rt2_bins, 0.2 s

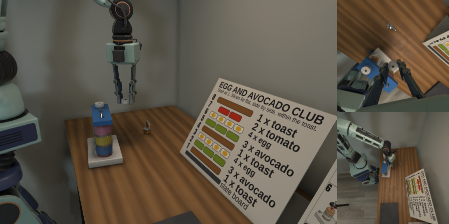R 362 -194 203, 1 0 -100, 52 -86 0, 30. Base. Camera -150 -876 452, 69 64 -34, 69 -73 1

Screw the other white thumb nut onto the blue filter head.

0 91 127 142 128 128 154 221 128 128 128
